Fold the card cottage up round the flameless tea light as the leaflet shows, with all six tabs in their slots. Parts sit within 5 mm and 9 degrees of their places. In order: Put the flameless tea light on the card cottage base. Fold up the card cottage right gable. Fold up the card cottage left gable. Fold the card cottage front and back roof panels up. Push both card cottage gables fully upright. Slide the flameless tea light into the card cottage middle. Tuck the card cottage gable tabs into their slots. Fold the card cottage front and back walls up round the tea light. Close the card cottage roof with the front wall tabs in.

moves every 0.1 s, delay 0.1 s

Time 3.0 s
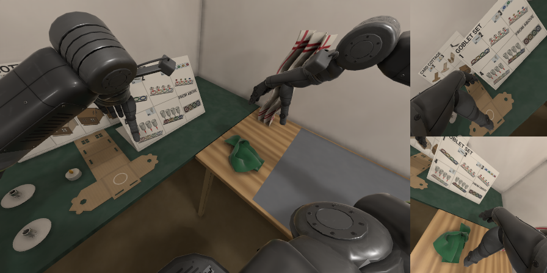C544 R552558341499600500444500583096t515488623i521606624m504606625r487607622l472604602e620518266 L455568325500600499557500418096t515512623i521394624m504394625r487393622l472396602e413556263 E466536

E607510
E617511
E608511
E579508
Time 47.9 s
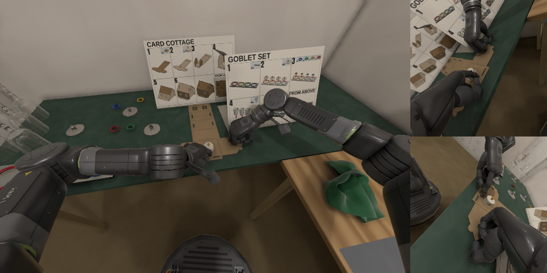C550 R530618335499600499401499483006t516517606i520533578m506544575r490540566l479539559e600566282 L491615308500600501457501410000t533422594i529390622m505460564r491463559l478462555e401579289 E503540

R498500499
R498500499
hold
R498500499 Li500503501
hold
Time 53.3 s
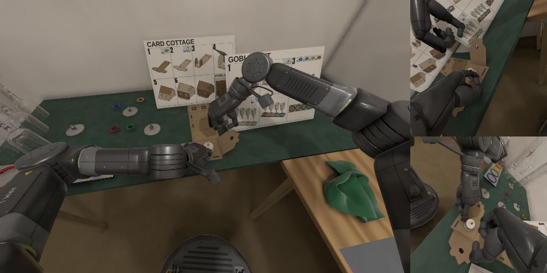C550 R514593333509600501402509483006t516518607i520533578m506544575r490540566l479539559e591551290 L491614308500600500457500410000t533422594i529391621m505460564r491463559l478462555e402578290 E503540

R546501509499500503500e524504486 L499494492i500500501
R551502512499500504500e524507485 L499497489i500499500
R550503513499500503500 L498501490
R550503513500500503500 L499504494
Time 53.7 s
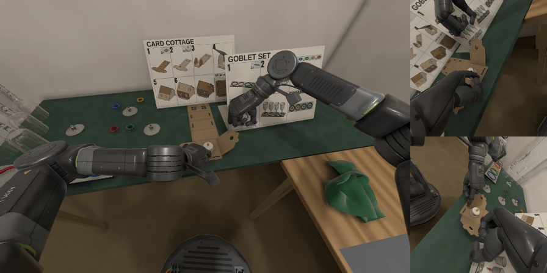C550 R532593337505600500401504483006t516518607i520533578m506544575r490540566l479539559e600553284 L490613305499600500457500410000t533422594i529391622m505460564r491463559l478462555e401578289 E503540

R550503511499500503500 L499504497
R548503509 L500504498
R541503507499500502500e509501492 L500504498
R533503506500500502500
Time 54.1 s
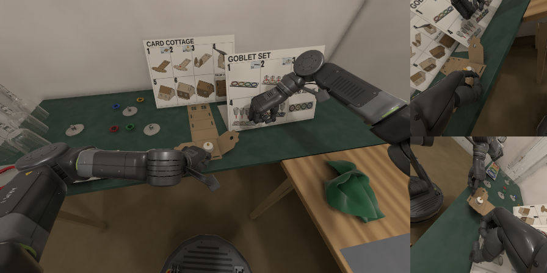C550 R549595341501600499401501483006t516518607i520533578m506544575r490540566l479539559e604554280 L490615304500600500457500410000t533422594i529390621m505460564r491463559l478462555e401579289 E503540

R523502504
R512501502
hold
hold
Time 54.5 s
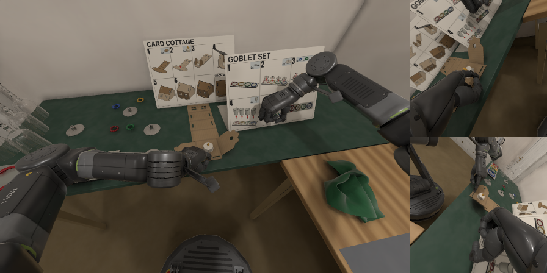C550 R557596343499600499401499483006t516518607i520533578m506544575r490540566l479539559e606555279 L490615304500600501457501410000t533422594i529390621m505460564r491463559l478462555e401579289 E503540

hold
Ri500500505
Ri501503508
Ri502504508
Ri501504508 Li501501500
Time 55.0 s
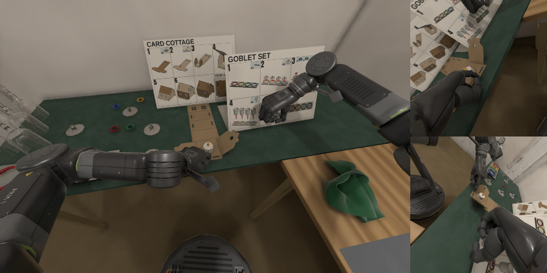C550 R557596343500600499401499483007t516518607i520534584m506544575r490540566l479539559e606555279 L490615304500600501457501410000t533422594i529390621m505460564r491463559l478462555e401579289 E503540

Ri501505508
Ri500506508
Ri500506508 Li501502500
Ri500507507
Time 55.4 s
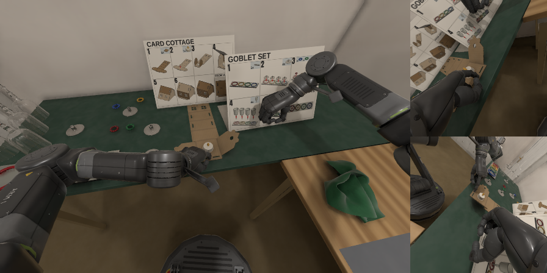C550 R557596343500600499401499483010t516518607i521540594m506544575r490540566l479539559e606555279 L490615304500600501458501409000t533422594i529390621m505460564r491463559l478462555e401579289 E503540

Ri500507507
Ri500508507 Li500501501
Ri501508507
Ri500509506
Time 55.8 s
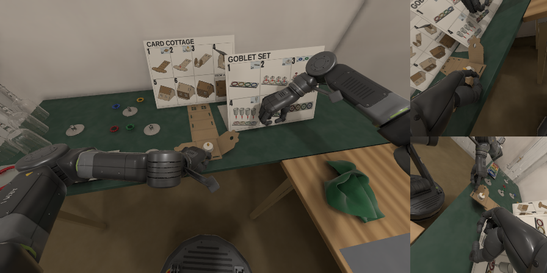C550 R557596342500600499401499483015t516518607i521551605m506544575r490540566l479539559e606555279 L490615304500600501458501409000t533422594i529389621m505460564r491463559l478462555e401579289 E503540

Ri500509506 Li500503501
Ri500510505
Ri500510505
Ri500510504
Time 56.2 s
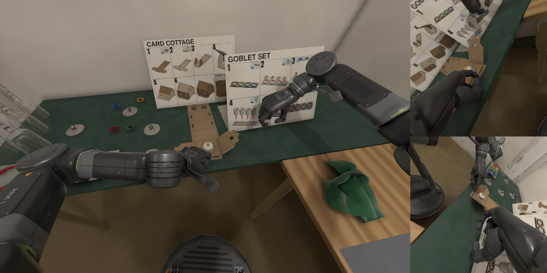C550 R557596343500600499401499483020t516518607i521561611m506544575r490540566l479539559e606555279 L490615304500600501458501409000t533422594i529390621m505460564r491463559l478462555e401579289 E503540

Ri500511504 Li500503502
Ri500511503
Ri501511503
Ri501511502 Li501502501
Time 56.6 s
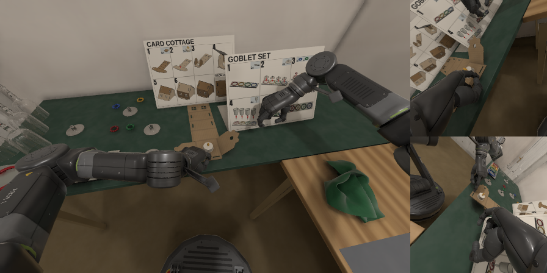C550 R557596343500600499401499483028t516518607i522577617m506544575r490540566l479539559e606555279 L490615304500600501458501409000t533422594i529390622m505460564r491463559l478462555e401579289 E503540

Ri501512501
Ri500512501 Li501501500
Ri500512500
R500500499i501512499
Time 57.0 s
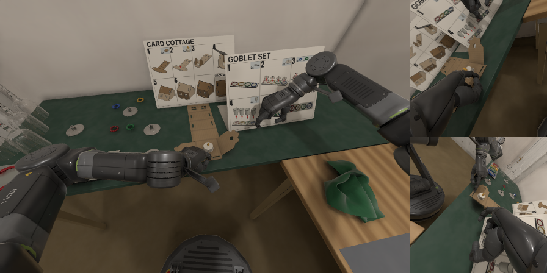C550 R557596343500600499401499483035t516518607i522590618m506544575r490540566l479539559e606555279 L490615304500600501458501409000t533422594i529390622m505460564r491463559l478462555e401579289 E503540

R500502499i501512498 Li500502500
R500505498i501512498
R499508498i501512497
R499510498i501512496 Li500503501
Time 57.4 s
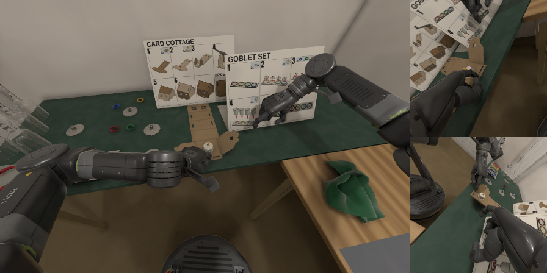C550 R557598342500600499401499483043t516518607i524607616m506544575r490540566l479539559e606556278 L490615304500600501458501409000t533422594i529390621m505460564r491463559l478462555e401579289 E503540

R500511498i501512496
R500511499i501510496 Li500504502
R500511500i500507497
R499511500i500506498
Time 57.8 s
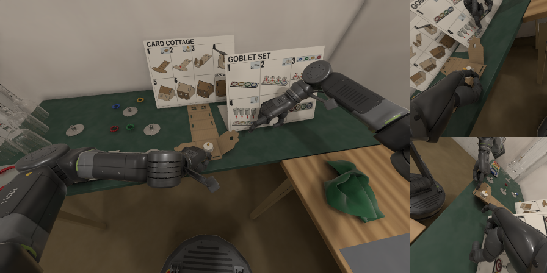C550 R557602342500600499401499483050t516518607i525620611m506544575r490540566l479539559e607558278 L490615304500600501458501409000t533422594i529390621m505460564r491463559l478462555e401579289 E503540

R499511500
R499510500i500504499 Li500503501
R499510500i500504499
R499510499i500504499
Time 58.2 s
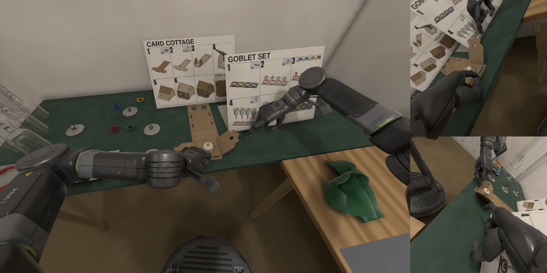C550 R557607342500600499401499483053t516518607i525626610m506544575r490540566l479539559e606560278 L490615304500600501458501409000t533422594i529390621m505460564r491463559l478462555e401579289 E503540

R498510498i501504498
R498507498i501504498
R498505499i501504497
R498503499i500504498
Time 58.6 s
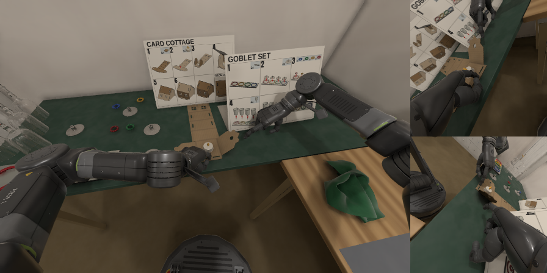C550 R556611342500600499401499483055t516518607i525632607m506544575r490540566l479539559e606562278 L490615304500600501458501409000t533422594i529390621m505460564r491463559l478462555e401579289 E503540

Ri500503498
Ri500503498
Ri500504497
hold
R499499499500500501500i500503498e500497501
R494500498499500504500
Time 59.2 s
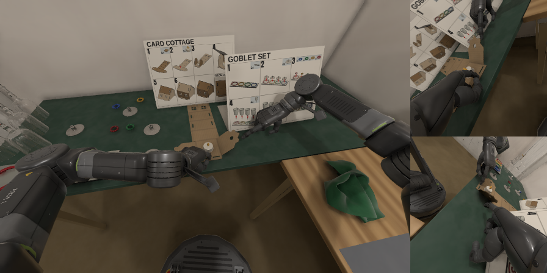C550 R556611342500600499401499483059t516518607i526638603m506544575r490540566l479539559e606562278 L490615304500600501458501409000t533422594i529390621m505460564r491463559l478462555e401579289 E503540

R489502498499500507500
R485504498499500509500i500500499
R485504498499500509500i500501499
R487497498i500500499
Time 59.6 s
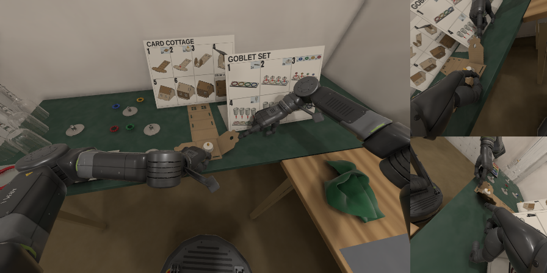C550 R552613342492600498402492483059t516518607i526639602m506544575r490540566l479539559e605564278 L490615304500600501458501409000t533422594i529390621m505460564r491463559l478462555e401579289 E503540

R489490498500500501500
R488483498500500498500i500499501
R486481497500500496500
R482481496501500495500
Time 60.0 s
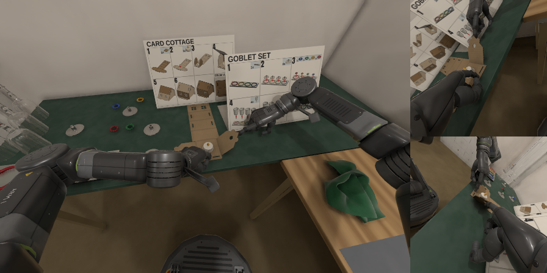C550 R548610341488599497402488483059t516518607i526639601m506544575r490540566l479539559e605564279 L490615304500600501458501409000t533422594i529390621m505460564r491463559l478462555e401579289 E503540

R479482495501500495500
R477484495501500495500
R477486495501500495500i500501499e492487508
R477489495501500496500i500502498
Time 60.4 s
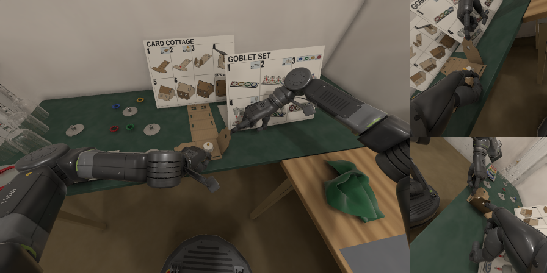C550 R540603340495600498402495483059t516518607i526639602m506544575r490540566l479539559e603560281 L490615304500600501458501409000t533422594i529390621m505460564r491463559l478462555e401579289 E503540

R478492495501500497500i501503496
R477497495i501504496 Li500503502
R478500496i501503496
R478503495i500501498
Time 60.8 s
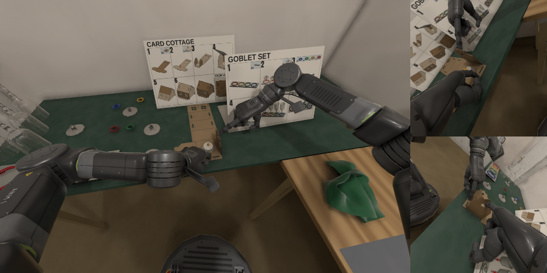C550 R531601338499600499401499483061t516518607i527642599m506544575r490540566l479539559e599557284 L490615304500600501457501409000t533422594i529390622m505460564r491463559l478462555e401579289 E503540

R480505495i500501499 Li500502501
R483506496i499498502
R487505496i498496505
R490504497i498493508 Li500503501
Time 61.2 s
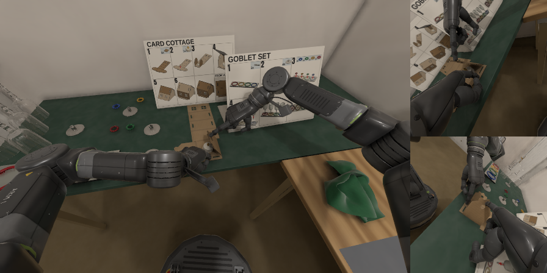C550 R524603337499600499401499483061t516518607i526642599m506544575r490540566l479539559e597559286 L490615304500600501457501410000t533422594i529390622m505460564r491463559l478462555e401579289 E503540

R492504498i498493507
R494503498i500498502
R496502499i502504496 Li500502500
Ri503504496
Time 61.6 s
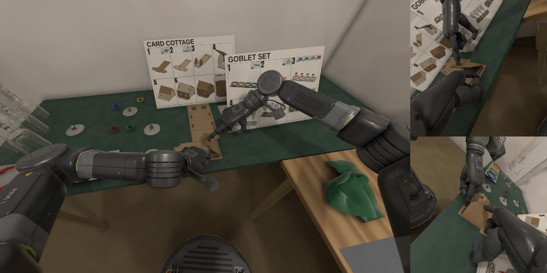C550 R521605336499600499401499483056t516518607i524633608m506544575r490540566l479539559e595560287 L490615304500600501457501410000t533422594i529390622m505460564r491463559l478462555e401579289 E503540

Ri503504496
Ri502504496 Li500503500
hold
Ri500504496
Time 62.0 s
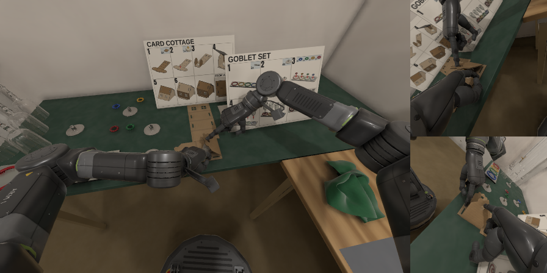C550 R520605336499600499401499483059t516518607i527638603m506544575r490540566l479539559e595560287 L490615304500600501457501410000t533422594i529390621m505460564r491463559l478462555e401579289 E503540

R503497499i498504496 Li500505501
R507494500i497504495
R514491501i496504495e506493497
R519489502i497504495 Li500504502
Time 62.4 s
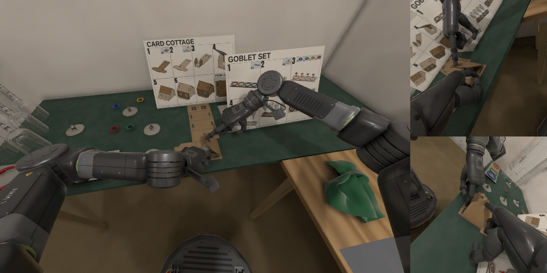C550 R522604336499600499401499483060t516518607i526641600m506544575r490540566l479539559e596560286 L490615304500600501457501409000t533422594i529390620m505460564r491463559l478462555e401579289 E503540

R524489503i499504495
R527491504i502504496
R528495504i503500500 Li499505502
R526499504i502497504
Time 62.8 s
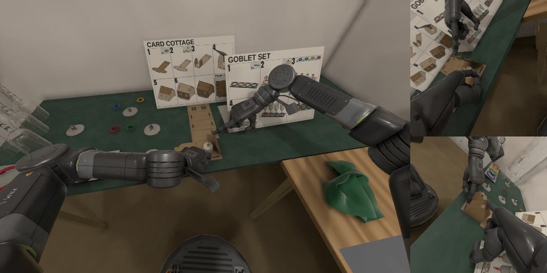C550 R530601338499600499401499483062t516518607i524645595m506544575r490540566l479539559e600558284 L490615304500600501458501409000t533422594i529390621m505460564r491463559l478462555e401579289 E503540

R522503503i501494507 Li499504502
R518504503i500495505
R513504502i500498502
R509503501 Li500503502
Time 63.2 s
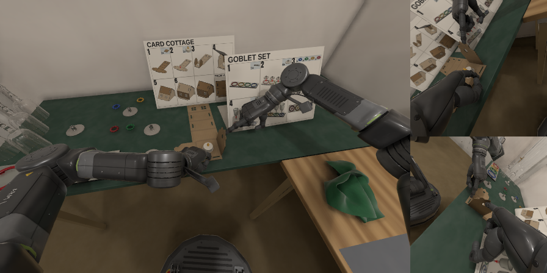C550 R539602339499600499401499483060t516518607i526640601m506544575r490540566l479539559e602558282 L490615304500600501457501410000t533422594i528391621m505460564r491463559l478462555e401579289 E503540

R505501500
R502500500i500499501 Li500503501
Li500502501
hold
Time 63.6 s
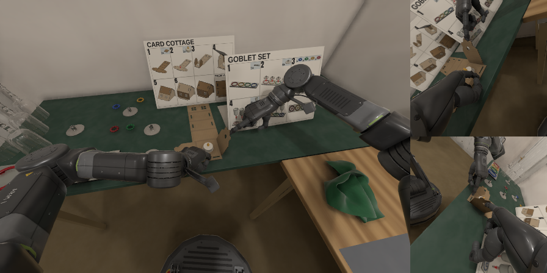C550 R542603340499600499401499483060t516518607i526640601m506544575r490540566l479539559e603559281 L490615304500600501457501410000t533422594i528391622m505460564r491463559l478462555e401579289 E503540

Li500502500
R500499499 Li500502500
R504501500
R509504501e502498499
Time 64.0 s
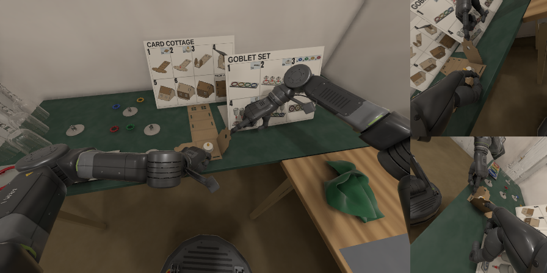C550 R542603340499600499401499483059t516518607i526639602m506544575r490540566l479539559e603559281 L490615304500600501457501410000t533422594i529390621m505460564r491463559l478462555e401579289 E503540

R513508502
R514510502 Li500503501
R513512502
R511511502
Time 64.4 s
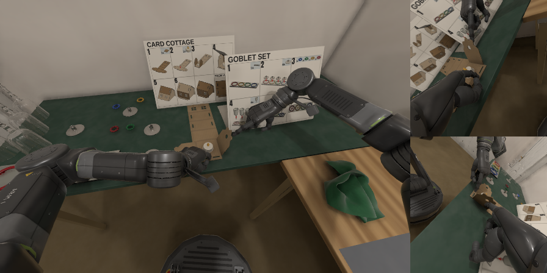C550 R547606341499600499401499483059t516518607i526639602m506544575r490540566l479539559e604559280 L490615304500600501457501410000t533422594i529390621m505460564r491463559l478462555e401579289 E503540

R508509501
R506508501
R504505500
hold
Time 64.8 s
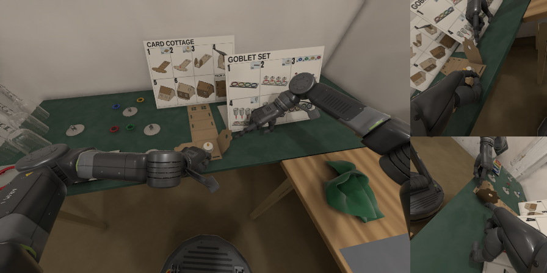C550 R550610342499600499401499483059t516518607i526639602m506544575r490540566l479539559e605561279 L490615304500600501457501410000t533422594i529390621m505460564r491463559l478462555e401579289 E503540

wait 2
Rt504502501m500499501
Rt527516504i500501498m499501516r500499504l500500501
Rt546536497i501503497m498526544r498509534l500499513
Rt547554482i501504495m497579544r494551553l493520540 Li501502501
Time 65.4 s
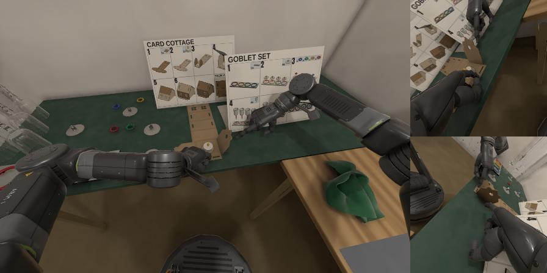C550 R551611342499600499401499483051t533526612i526639601m506543585r490539570l479539560e605561279 L490615304500600501457501410000t533422594i529390621m505460564r491463559l478462555e401579289 E503540

Rt522562468m499599515r493595531l481561539
Rt496554466m500582482r494589501l480581510
Rt486533479r499551482l486559490
Rt490513491i500499502m501512490r500513491l497522488 Li500502501
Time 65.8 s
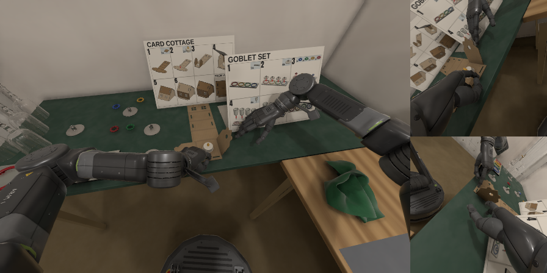C550 R551611342499600499401499483035t566595578i527643597m504646609r483632609l460607598e605561279 L490615304500600501458501409000t533422594i529390621m505460564r491463559l478462555e401579289 E503540

Rt495499505i501495506m500482512r501493504
Rt493489514i502482516m500424520r503447517l503481511
Rt485482518i503478518m501393484r506407490l512439506
Rt478481515i501475516m501415448r506415451l518423474 Li500502500
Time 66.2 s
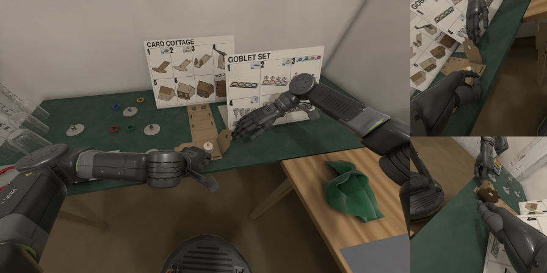C550 R551611342499600499401499483017t556598581i528637604m504624621r484621614l460612594e605561279 L490615304500600501458501409000t533422594i529390622m505460564r491463559l478462555e401579289 E503540

Rt482487508m501463446r504455439l514445453
Rt488495502i500490505r501492462l509481461
Rt497498500i500496502
Rt499498499m500501494l501501495
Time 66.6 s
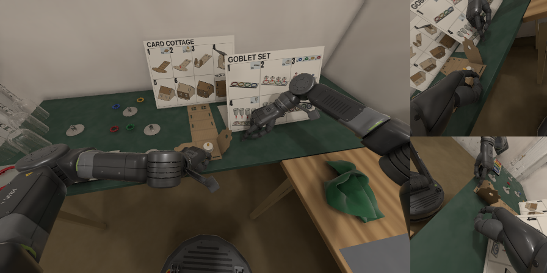C550 R551611342499600499401499483000t534580595i529612620m505540569r490537561l478536560e605561279 L490615304500600501457501409000t533422594i529390621m505460564r491463559l478462555e401579289 E503540

R500498496500502499500t500498500l500500498 L499498499
R501497491500505499500t500498500l500500498 L498492498i500503501
R501496483500509500500t500499500l500500498 L497486498499501500500
R500496476500513500500l500501499 L497482499500502500500i500500501
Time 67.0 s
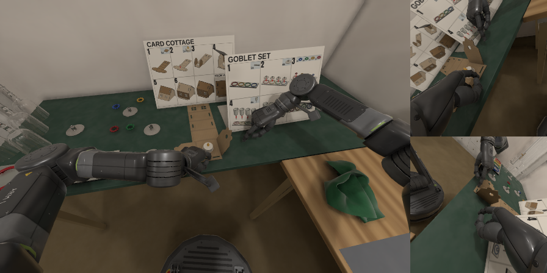C550 R551610340500600499401500488000t533578595i529610621m505541564r490537559l478536556e608561276 L490614304500600500457500410000t533422594i529392622m505460564r491463559l478462555e401578289 E503540

R499496473500515500500l500501499 L496485500500504500500i500498500
R497495473500516500500 L494489500500506500500
R496496474500516501500e521494475 L493493501500508500500
R495496475500516501500 L491494502500509500500
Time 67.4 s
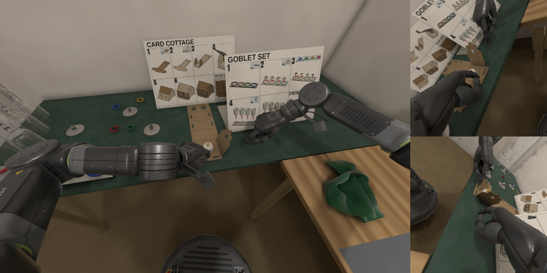C550 R551609331500600500400500505000t533578594i529610621m505540564r490537559l478537555e615561268 L488609304500600500453500412000t533422594i529391622m505460564r491463559l478462555e398576289 E503540

R494496476500516500500 L491494503500510500500
R494496478500516500500 L490494503500509500500e483489492
R492496479500516500500 L490495504500509500500e484489491
R489496478500516500500 L489496504500509500500
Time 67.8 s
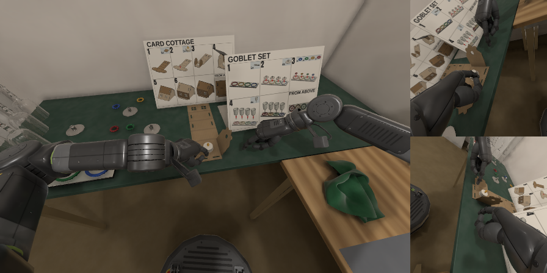C550 R549608322500600500404500526000t533578594i529610621m505540564r490537559l478537555e622558260 L485607305500600500442500418000t533422594i529390622m505460564r491463559l478462555e392572286 E503540

R485496479500516500500 L488496505500509500500
R482497481500516500500 L487497504500509500500
R482498483500516501500 L487497505500509500500
R482498485500514501500 L488498505500508500500
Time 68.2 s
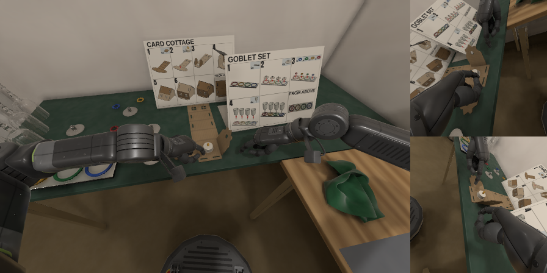C550 R544607314500600500412500547000t533578594i529610621m505540564r490537559l478537555e625556255 L481606307499600500433500426000t533422594i529390622m505460564r491463559l478462555e386569282 E503540

R485498488500512501500 L489499504500506500500
R488498491500509500500 L492499503500505499500
R493499494500506500500 L494499502
hold
